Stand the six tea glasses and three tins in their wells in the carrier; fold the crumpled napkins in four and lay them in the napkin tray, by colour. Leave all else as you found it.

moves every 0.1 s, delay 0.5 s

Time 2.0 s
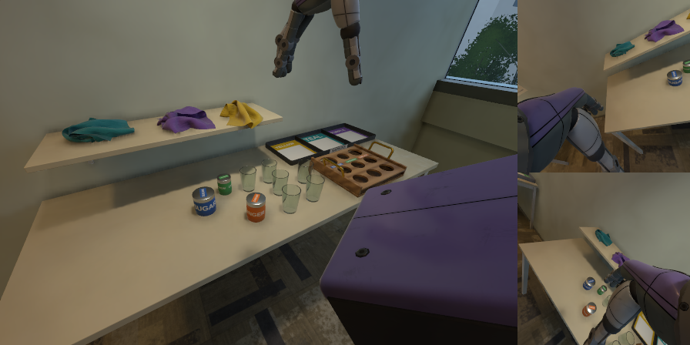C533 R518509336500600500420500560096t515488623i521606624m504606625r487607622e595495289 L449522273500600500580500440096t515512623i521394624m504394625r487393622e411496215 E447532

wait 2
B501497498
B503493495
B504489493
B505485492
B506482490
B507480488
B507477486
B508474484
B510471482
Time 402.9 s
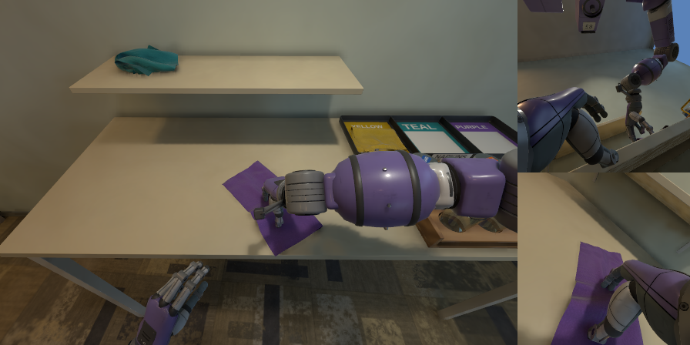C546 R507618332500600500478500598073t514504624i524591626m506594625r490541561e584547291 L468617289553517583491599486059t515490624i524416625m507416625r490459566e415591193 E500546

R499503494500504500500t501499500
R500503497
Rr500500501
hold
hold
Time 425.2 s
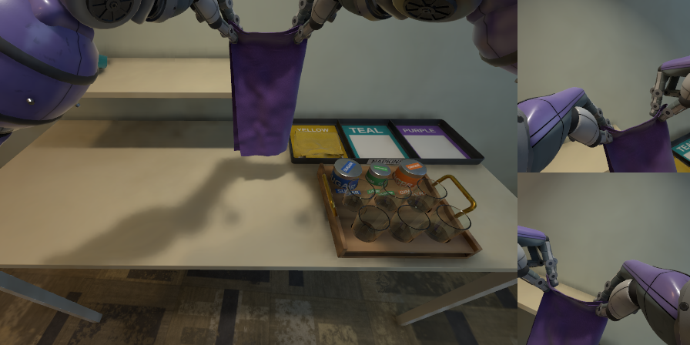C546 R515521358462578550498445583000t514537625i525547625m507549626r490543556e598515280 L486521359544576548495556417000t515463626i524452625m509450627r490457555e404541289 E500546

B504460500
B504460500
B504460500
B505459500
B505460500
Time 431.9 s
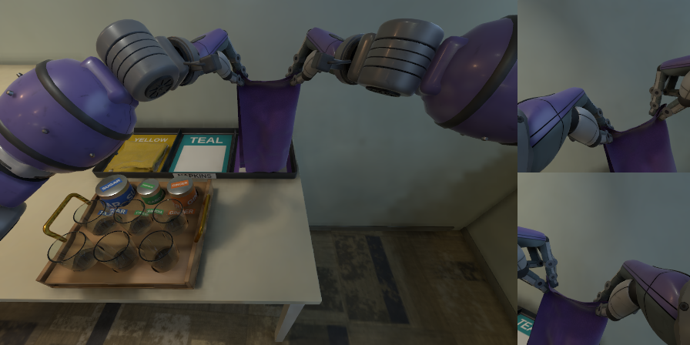C546 R516546366462578550498445583000t514537625i525547625m507549626r490543556e599528282 L488545367544576548495556417000t515463626i524452625m509451627r490457555e407554286 E500546

R501517519502500500500e491509506 L501516520502500500500
R501517519e490508507 L501516520
R500517520502500500500 L501516520502500500500
R501516520 L500516519
R501515519501500500500 L500516519502500500500
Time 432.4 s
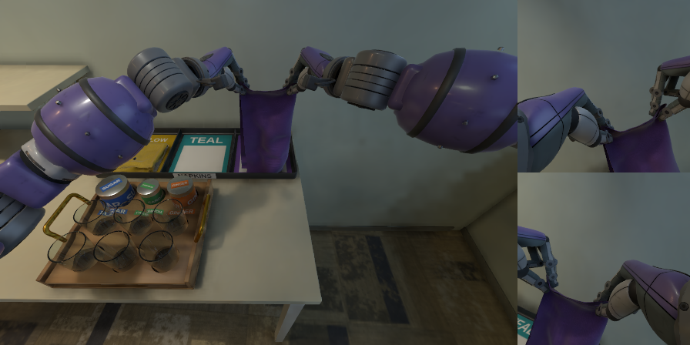C546 R517554376463577551498444583000t514537625i525547625m507549626r490543556e596533285 L488554377544576548495556417000t515463626i524452625m509450627r490457555e411557287 E500546

R501515519502500500500 L500516519
R501517519 L501517519
R501517520502501500500 L501517520502499500500
R501517520502501500500 L500517520
R500517519502500500500 L500517519502500500500
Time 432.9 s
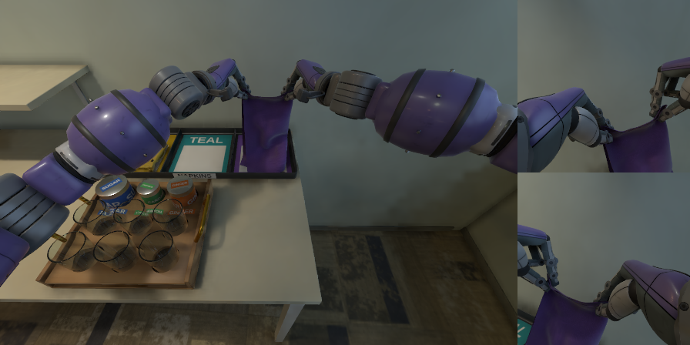C546 R517564388462576553498442582000t514537625i525547625m507549626r490543556e588539290 L488563389544574550494558419000t515463626i524452625m509451627r490457555e418559290 E500546

R500517518502500500500 L501516519
R500518518 L501518519501500500500
R501517519502500500500 L501518518501500500500
R501516518 L500516517502500500500
R500515515501501500500 L500515515
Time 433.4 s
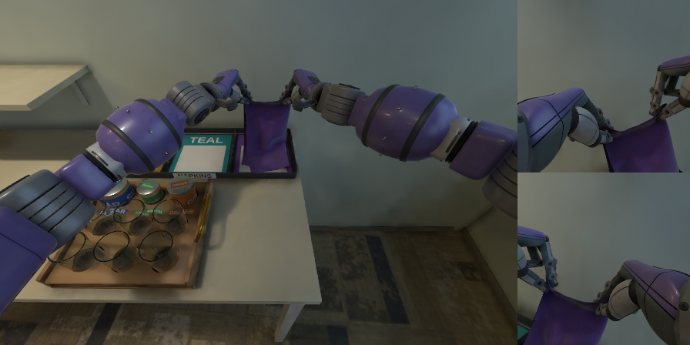C546 R517572398463575555498440580000t514537625i525547625m507549626r490543556e582544293 L488572399544573552495560420000t515463626i524452625m509451627r490457555e424560292 E500546

R500513513501501500500 L500514513501499500500
R501510511 L500512511
R501507508501500500500 L500507509
R500504504 L499500506501500500500
hold
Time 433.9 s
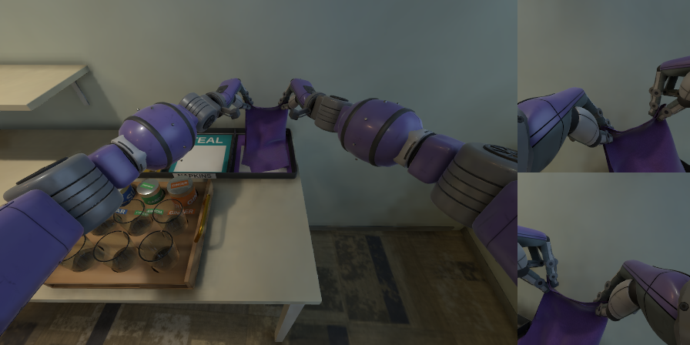C546 R517582408462573557498438578000t514537625i525547625m507549626r490543556e570551296 L489581409545572554494562422000t515463626i524452625m509451627r490457555e435556297 E500546

hold
hold
hold
hold
hold
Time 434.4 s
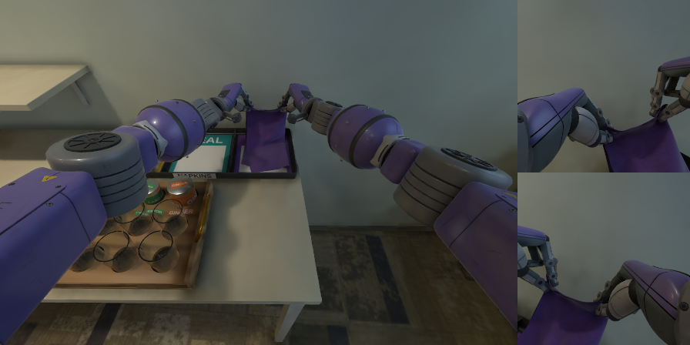C546 R518587413462572558498437578000t514537625i525547625m507549626r490543556e560553298 L489586414545571555495563423000t515463626i524452625m509451627r490457555e447549301 E500546

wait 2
L500498500
R499499500 L499495500
L499493501
R499498500 L500492501
L500492500
R499499500 L500492500
L500493501
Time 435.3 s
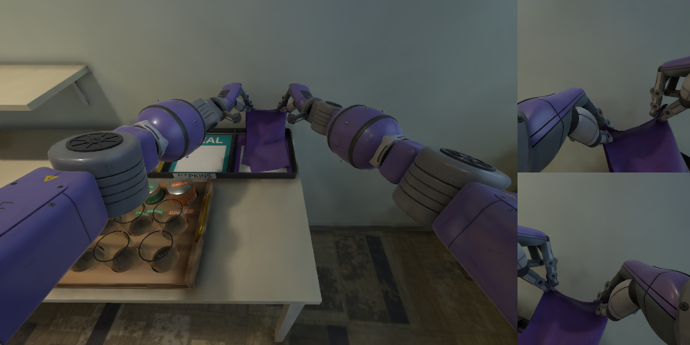C546 R518586413462572558498437577000t514537625i525547625m507549626r490543556e560554298 L489585414544571555495563423000t515463626i524452625m509451627r490457555e446549301 E500546

R499499500 L500493501
L500494500
L500496500
hold
R500500500
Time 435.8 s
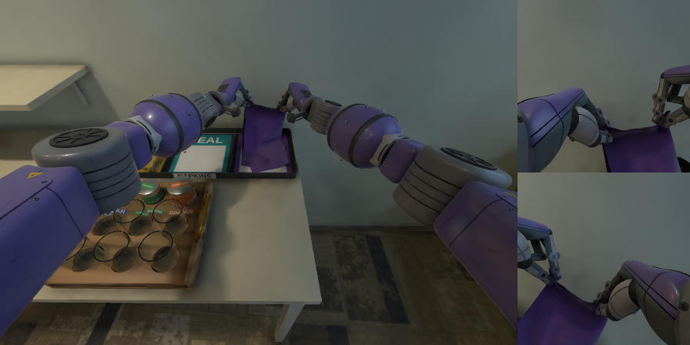C546 R517586413462572558498437577000t514537625i525547625m507549626r490543556e560553298 L489581414544571555494563423000t515463626i524452625m509451627r490457555e444547301 E500546

hold
hold
R500497500 L500498500
R501494500 L500497500
R501490500 L500495499
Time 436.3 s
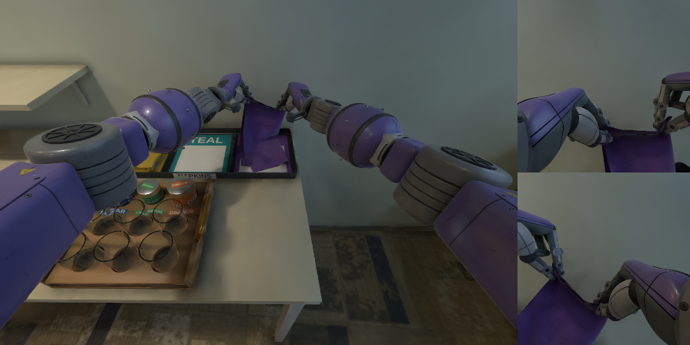C546 R517586413462572558498437577000t514537625i525547625m507549626r490543556e560553298 L489579414544571555494563423000t515463626i524452625m509451627r490457555e443546301 E500546

R501487500 L500494499
R501487500 L501493499
R501488500 L501492499
R501487501 L500493499
R501487500 L500493500
R502489500 L501494500
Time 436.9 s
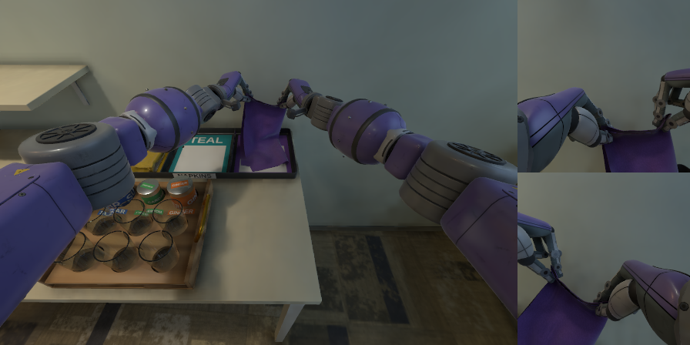C546 R517582413463572558498437577000t514537625i525547625m507549626r490543556e562551298 L489578414544571555495563423000t515463626i524452625m509451627r490457555e442546301 E500546

R502490500 L501495499
R501492500 L501497499
R500494500 L500498500
R500497500
L500499500
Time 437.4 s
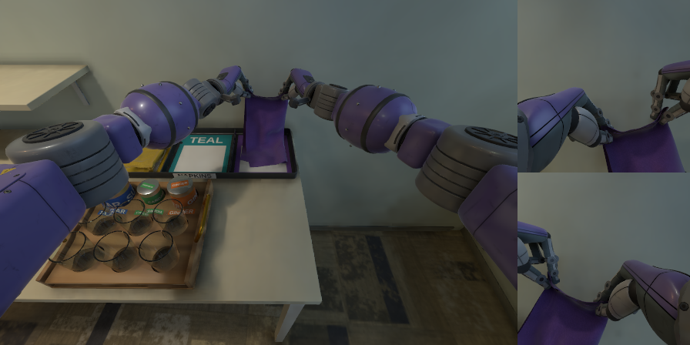C546 R518575413463572558498437577000t514537625i525547625m507549626r490543556e565546299 L489574414544571555494563423000t515463626i524452625m509451627r490457555e440545301 E500546

hold
hold
hold
hold
R500504498 L500504499499500500500
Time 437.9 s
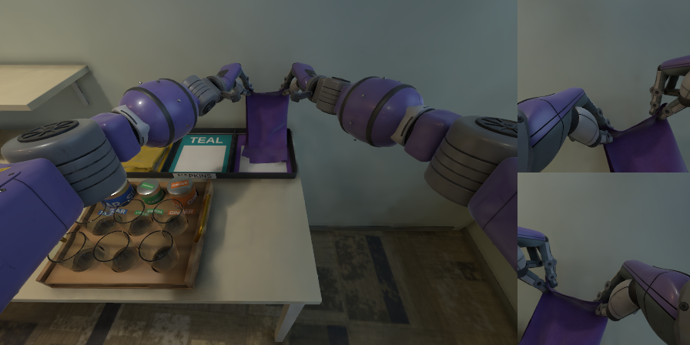C546 R518572413463572558498437577000t514537625i525547625m507549626r490543556e566543299 L489572414544571555494563423000t515463626i524452625m509451627r490457555e439545301 E500546

R500508497499500500500 L500509497498500500500
R501513496498500500500 L500513495497500500500
R501516494498500500500 L500515494496500500500
R500517492498500500500e505505497 L500516493496500500500
R500517492497500500500e505504497 L501516491496500500500
R500516491496500500500e506504497 L500516490495500500500
R499516489496500500500e508504496 L500516489494500500500
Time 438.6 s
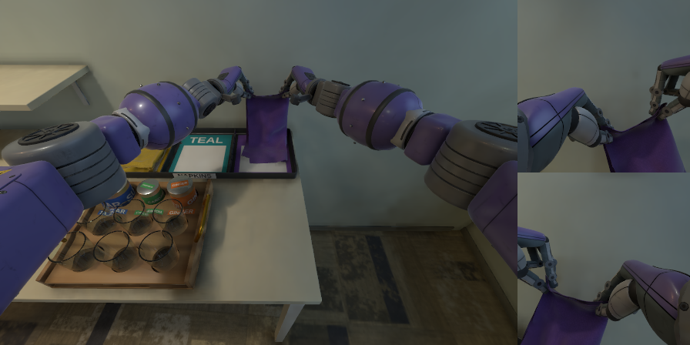C546 R518576412462573557498438578000t514537625i525547625m507549626r490543556e567545299 L489576413544572553495561421000t515463626i524452625m509451627r490457555e438547300 E500546

R500514488496500500500e509502496 L500513489494500500500
R500515487496500500500e509501496 L500514487494500500500
R500514487496500500500e509501496 L500513487494500500500
R500514487495500500500 L500513488493500501500
R499514487495499500500 L500514488493500501500
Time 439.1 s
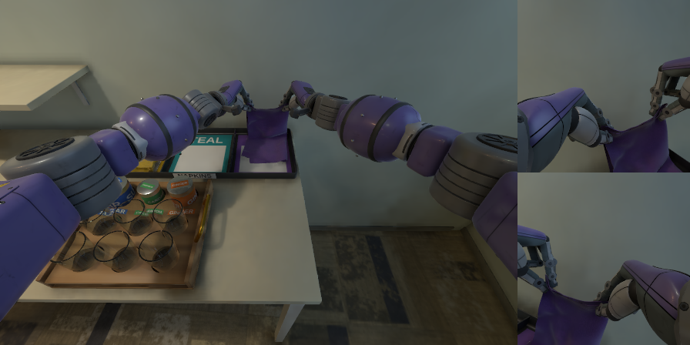C546 R518584408463576553498442581000t514537625i525547625m507549626r490543556e569547297 L489584408544576547495555417000t515463626i524452625m509451627r490457555e435550299 E500546

R500513488496500500500 L499514488494500500500e492500498
R499514488496500500500 L500515488494501500500
R500515488496500500500 L500515489493501500500
R500516489495500500500 L500515489493500500500
R500516490495500500500 L500514489494500500500
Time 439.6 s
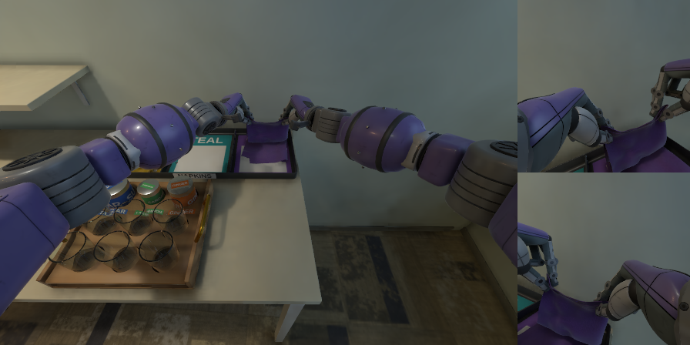C546 R518592400463580547498449586000t514537625i525547625m507549626r490543556e574549295 L489591401544582538494545411000t515463626i524452625m509451627r490457555e431553297 E500546

R499515490496500500500 L500516489494500500500
R500515490496500500500 L500516490494500500500
R500516490496500500500 L500516491494500500500
R500516491497500500500 L499515492494500501500
R500514493497500500500 L500514493495500501500
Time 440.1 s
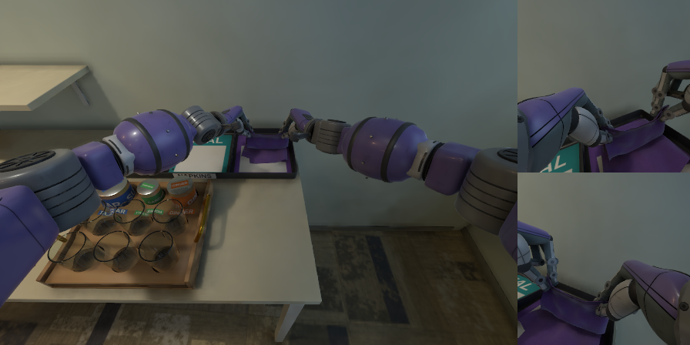C546 R518601393462584540499456590000t514538625i525547625m507549626r490543556e577550293 L489601394544586527494533406000t515463626i524451625m509451627r490457555e427554296 E500546

R500512494 L500512493495500500500
R500510495498499500500 L500510495496500500500
R500508496 L499507497498500500500
L500503498499500500500
L500501499
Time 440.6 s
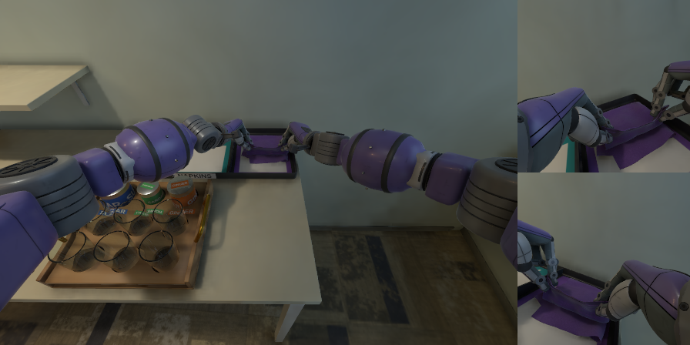C546 R518609388462586535499462592000t514538625i525547625m507549626r490543556e578553292 L489608389543588519494523403000t515463626i524451625m509451627r490457555e427555295 E500546

hold
hold
Rt502514495i498496498m499494496r500500501 Lt501485495i498505498m497507496r500500501
Rt501505497i500504500m499502498r500499504 Lt501494497i499497500m498499497r500502505
Rt501496499i500512502m500511499r500500507 Lt500504498i501489500m499490498r500502508
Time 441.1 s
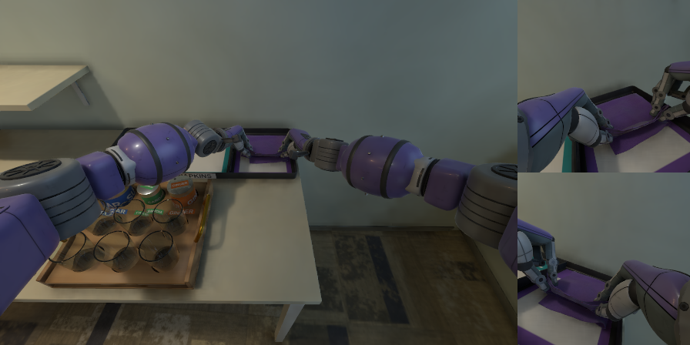C546 R518613386462587533498464593000t514538625i525547625m507549626r490543556e578555291 L489612387543589514494519402000t515463626i524451625m509450627r490457555e427556295 E500546

Rt501493500i500514502m500513500r500498509 Lt500507499i501486501m499487499r500500507
Rt501492500i500516500m500511500 Lt500509500i500486500m499488500r500501506
Ri500510499m500505500 Lt500505500i499493499m500494500
Rt500499500i500504499 Li499498499m500499500
hold
R502499500 L499499500
R504498499 L496498499
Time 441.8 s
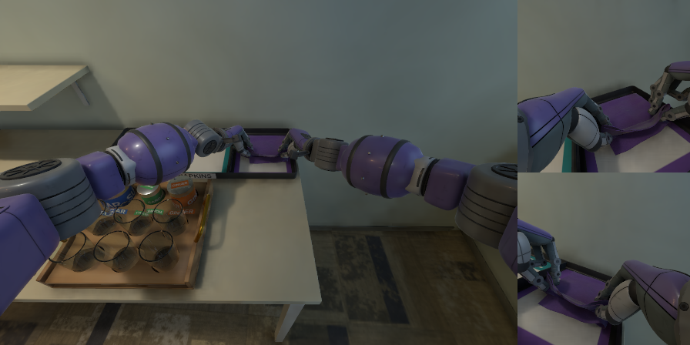C546 R518613386462587533498464593011t515533624i524557627m507561625r490541564e578554291 L489612387543589514494519402012t515467624i525441626m506440625r490458563e427556295 E500546

R506496499 L493497499
R508494499 L490497499
R509492498 L488495499
R509492498e509489499 L488494498e489492499
R509491498 L489492498e489492499
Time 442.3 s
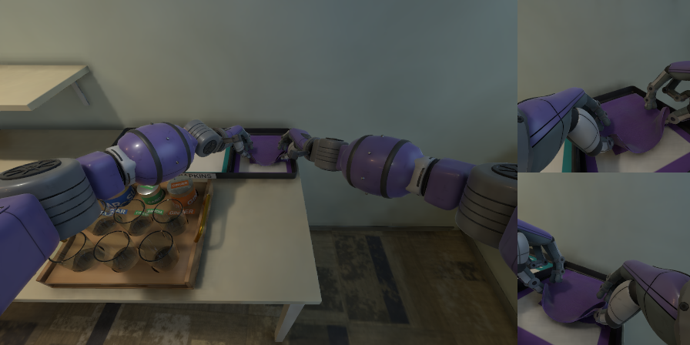C546 R518613386462587533498464593018t515530624i524563626m507563625r490540566e579554291 L489612387543589514494519402018t515470624i524437625m506437625r490460566e427556295 E500546

R509490497 L492489498
R509491496 L493488497
R508490496 L495488496
R507490496 L495488497
R507489497 L496488497
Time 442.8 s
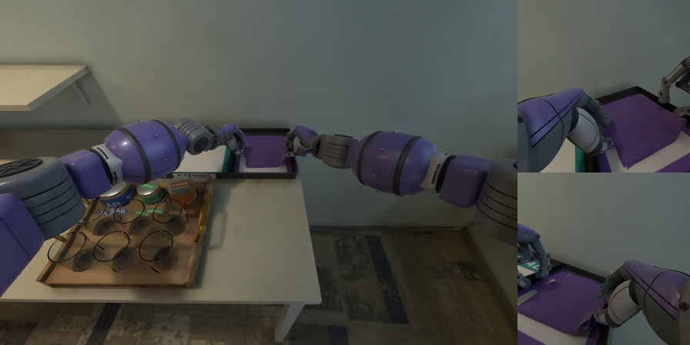C546 R523609386462587533498464593018t515530624i524563625m507563625r490540566e584550290 L483609386543589515494519402018t515470624i524437625m506437625r490460566e421553294 E500546

R506492498 L496491498
R503496499 L498495499
hold
hold
hold
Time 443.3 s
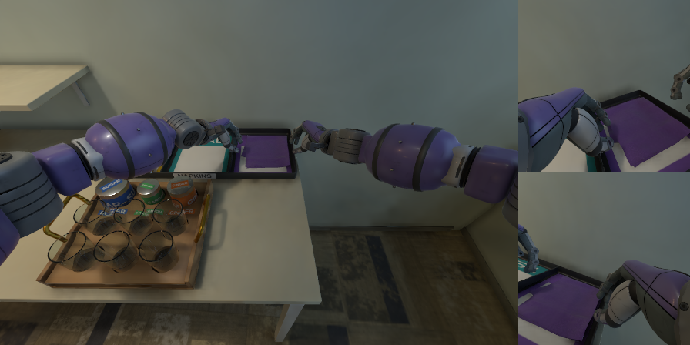C546 R527604384462587533498464593018t515530624i524563625m507563625r490540566e588546289 L480604385543589515494519402018t515470624i524436625m506437625r490460566e417551293 E500546

R500499500 L500499500
Re501500501 Le498500501
R500499500e503502501 Le497503502
Re504503502 L500500500e495507502
Re505504502 Le494509502
R500499500e505505502 Le494510502
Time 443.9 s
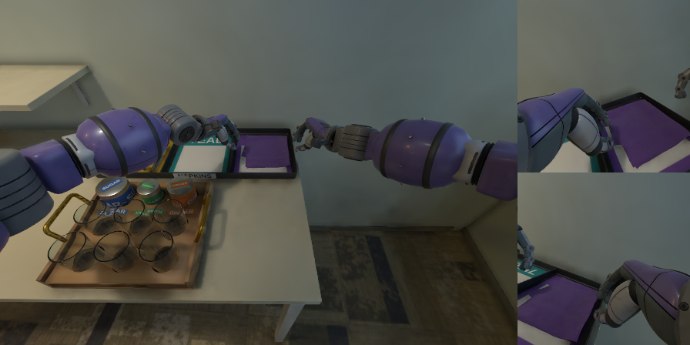C546 R528601383462587533498464593018t515530624i524563625m507563625r490540566e590544288 L479601384543589514494519402018t515470624i524437625m506437625r490460566e415550292 E500546

Re505505502 Le494510502
Re505506501 Le494511502
R500500500e505506501 Le495511502
Re504506501 Le496510502
Re503505501 L500500500e497509502
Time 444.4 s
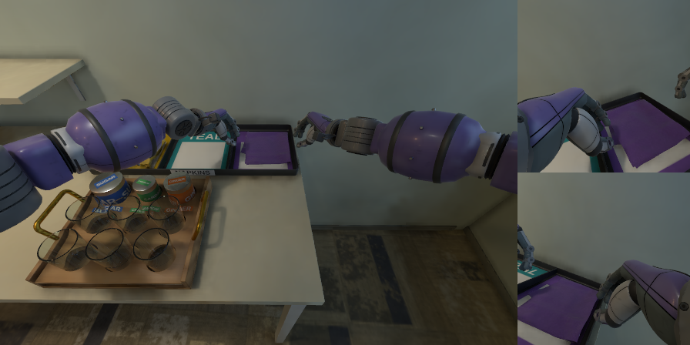C546 R528594381462587533498464593018t515530624i524563625m507563625r490540566e592539287 L479594382543589514494519402018t515470624i524436625m506437625r490460566e413546291 E500546

R500500500e502504501 L500501500e497508502
R500501500e502504501 Le498506501
hold
hold
hold
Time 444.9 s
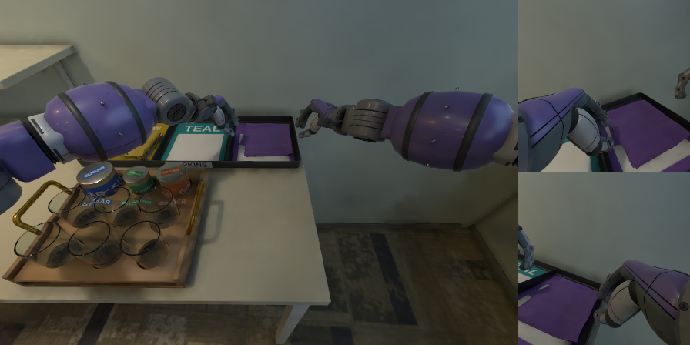C546 R528584379462587533498464593018t515530624i524563625m507563625r490540566e594533285 L479584380543589515494519402018t515470624i524436625m506437625r490460566e410542290 E500546

hold
hold
hold
R495501503502498499500t500502500i500499500 L502502502501502502500t500501500i500499500m500498500
R491502507504496497500t500503500i500497500m500498500 L504503505502503505500t500503500i500497500m500496500
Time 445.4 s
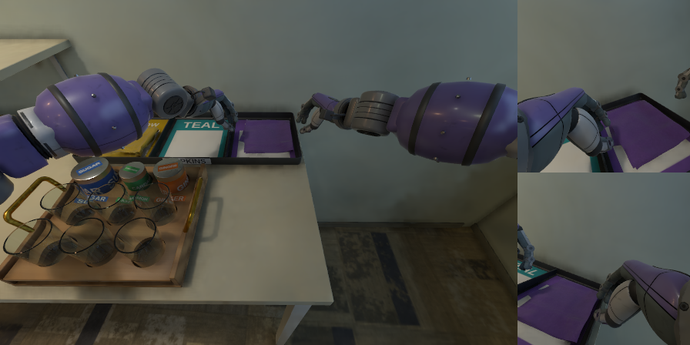C546 R528582378462587533498464593018t515530624i524563625m507563625r490540566e595531285 L479581380543589515494519402018t515470624i524436625m506437625r490460566e409541290 E500546

R487503511506494495500t500504499i500498499m500499500 L505504508503504508500
R484503514508493493500t500508498i499496499m500497499r500500498 L506504509504505510500t500503500i500497500m500497500
R482503515509491492500t500502500i500498500m500496500r500499500 L508504510505505510500t500504500i500496500m500497500
R482503515509491493500t500501500i500499500m500499500r500500499 L508504510505505511500m500497500
R481503515508491493500t500498501i500500501m500500501r500500501 L507505510505506512500t500505500i500496500m500496500
R481503515509491492500t500502501i500496501m500496501 L508505511505506511500
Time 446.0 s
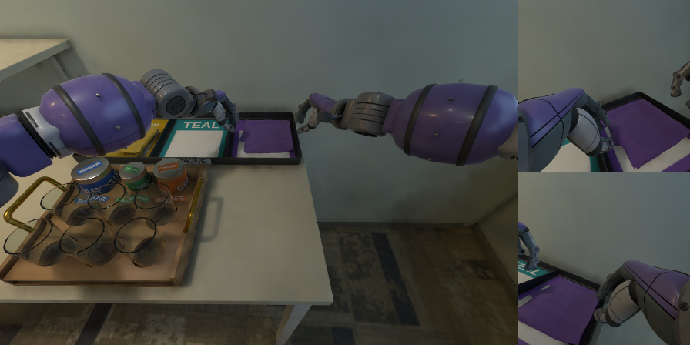C546 R526582380463586534494461592016t515532624i524562626m507563625r490540566e593532286 L480582381541590515491520402021t515471624i524435625m506435625r490460566e411541291 E500546

R482504515510491492500i500496500 L508506510505506511500t500505500i500495500m500495500
R483506515509491493500t500505500i500493500m500494500 L508507510505506511500i500497500m500497500
R484509514506494496500t500506500i500494500m500494500 L506509509504504508500i500497500m500497500
R486512513503498498500t500503499i500498499m500498499 L504511508502502504500
R489513511t500508498i499495498m499495498r500500498 L503511506
